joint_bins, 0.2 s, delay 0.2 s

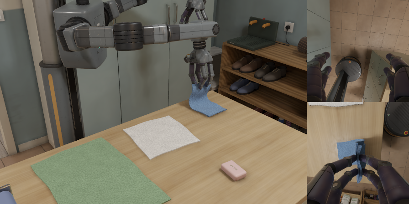R joints 104 36 -106 87 -89 84 96, 649 -111 112, 12 -13 -98, -69 71 -18, 2, tips 22 -10 177, 22 11 178, -22 15 177, -22 -7 177. L joints 106 70 -89 88 -85 106 -22, 586 392 258, 0 0 -100, 76 -65 0, 151, tips 22 88 176, 22 -88 176, -22 -88 176, -22 88 176. Torso joints 603. Camera 628 -1549 759, -13 88 -46, 99 15 -1

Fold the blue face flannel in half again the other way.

116 129 132 102 144 128 100 0 128 128 128 128 128 128 128 128 128 128 128 128 128 129 128 128 128 128 128 255 128 128 128 128 128 128 128 128 128 128 128 128 128
